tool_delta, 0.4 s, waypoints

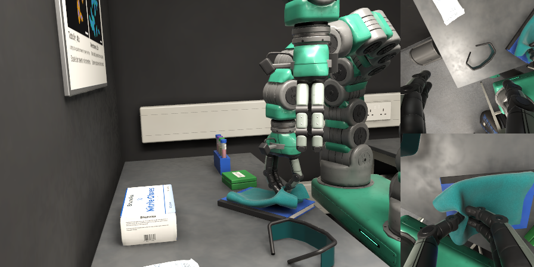R 195 303 911, -1 100 3, -69 -3 72, 1, tips 0 -13 145, 12 4 146, -12 5 146. L 182 114 625, 0 100 0, 30 0 95, 126, tips 0 75 145, 12 -74 147, -12 -74 147. Camera 365, -1 16 99, 100 5 0

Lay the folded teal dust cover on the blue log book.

R501505524500500500499t500512495i500492496m500490495 L500500500
